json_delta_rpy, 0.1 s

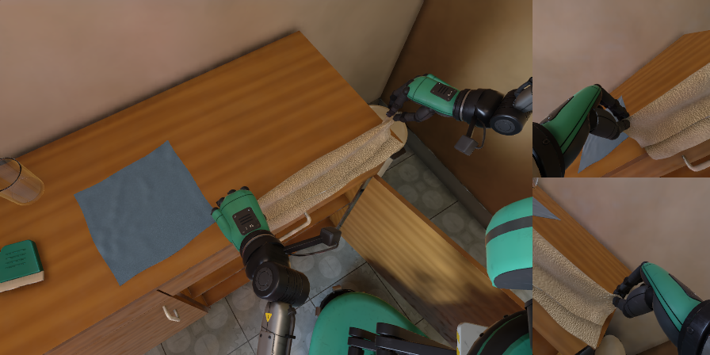R 209 -546 910, 36 -17 -92, 81 -43 40, 0, tips 16 34 124, 21 49 125, 7 48 125, -13 46 121, -28 49 110. L 477 -251 908, 28 -30 -91, -61 68 -41, 0, tips 16 -34 124, 22 -49 125, 7 -49 127, -12 -47 122, -27 -49 110. Camera 372 -41 1518, 11 -42 -90, -97 -24 -1

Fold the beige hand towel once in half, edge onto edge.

{"right": {"position": {"x": -4.3, "y": 4.1, "z": -0.7}, "rotation": {"roll": -0.5, "pitch": -0.7, "yaw": 0.7}}, "left": {"position": {"x": -4.3, "y": 5.3, "z": -0.7}, "rotation": {"roll": -0.6, "pitch": -1.0, "yaw": -0.4}}}
